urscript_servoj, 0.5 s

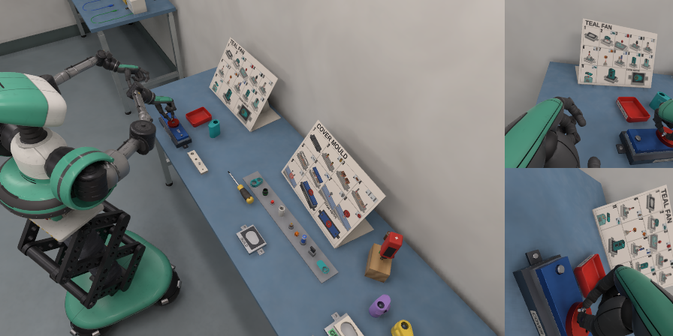R joints 81 -9 -84 48 30 -88 53, 615 27 81, -6 -45 -89, 100 -7 -3, 0, tips 16 36 125, 16 58 125, 7 44 70, -10 41 62, -22 39 56. L joints 81 37 -75 33 136 -65 -22, 666 250 142, -20 -70 -68, -96 27 0, 30, tips 16 -16 107, 16 -78 108, 6 -43 74, -10 -40 66, -22 -39 59. Torso joints 255. Base. Camera -233 -983 1237, 54 34 -77, 55 -84 1
servoj([1.4095, -0.1531, -1.4701, 0.8303, 0.5282, -1.5393, 0.9308]) # right
rq_move(255) # right
set_thumb([0.016, 0.036, 0.125]) # right
set_index([0.016, 0.058, 0.125]) # right
set_middle([0.007, 0.044, 0.070]) # right
set_ring([-0.010, 0.041, 0.062]) # right
set_little([-0.022, 0.039, 0.056]) # right
servoj([1.4092, 0.6400, -1.3150, 0.5790, 2.3726, -1.1258, -0.3763]) # left
rq_move(176) # left
set_thumb([0.016, -0.016, 0.107]) # left
set_index([0.016, -0.078, 0.108]) # left
set_middle([0.006, -0.043, 0.074]) # left
set_ring([-0.010, -0.040, 0.066]) # left
set_little([-0.022, -0.039, 0.059]) # left
set_torso([0.255])
set_base([0.000, 0.000, 0.0000])

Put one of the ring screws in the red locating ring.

servoj([1.4097, -0.1539, -1.4701, 0.8302, 0.5272, -1.5402, 0.9318]) # right
rq_move(244) # right
set_thumb([0.016, 0.033, 0.125]) # right
set_index([0.016, 0.062, 0.126]) # right
set_little([-0.021, 0.040, 0.056]) # right
set_ring([-0.010, -0.040, 0.065]) # left
set_little([-0.021, -0.039, 0.059]) # left
set_base([0.000, 0.000, -0.0002])
